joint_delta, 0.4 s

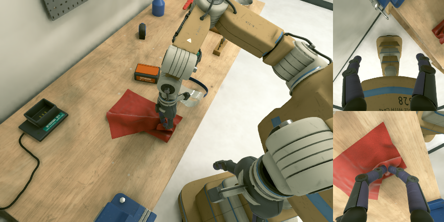R joints 114 44 -120 107 -72 11 50, 382 -328 53, 0 0 -100, -19 98 0, 0, tips 0 -10 145, 0 6 144. L joints 147 -14 -117 75 -63 62 -89, 347 5 277, 0 0 -100, 0 -100 0, 126, tips 0 75 146, 0 -74 147. Torso joints 507. Camera 536 38 709, -22 -52 -82, -96 27 9

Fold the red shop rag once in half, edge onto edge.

R483538503522499474593500t500509496i500490495 L500500500500500500500500
